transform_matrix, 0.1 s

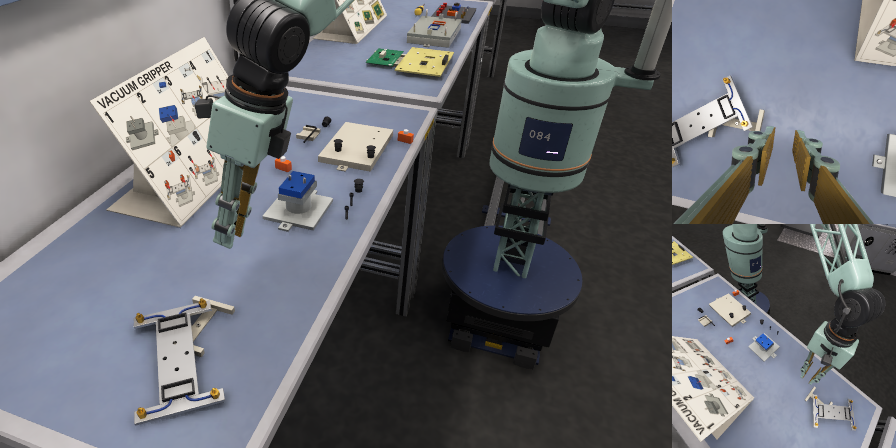R 1003 -494 133, 11 -24 -96, -99 -7 -10, 29. Base. Camera 1628 -59 682, -75 -29 -59, -36 93 0
matrix: 0.046 -0.993 0.109 1.003 -0.968 -0.071 -0.240 -0.494 0.246 -0.095 -0.964 0.133; gripper: 0.029
base: 0.000 0.000 0.000

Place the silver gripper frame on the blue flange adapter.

matrix: 0.339 -0.926 0.165 1.057 -0.874 -0.375 -0.308 -0.496 0.347 -0.040 -0.937 0.107
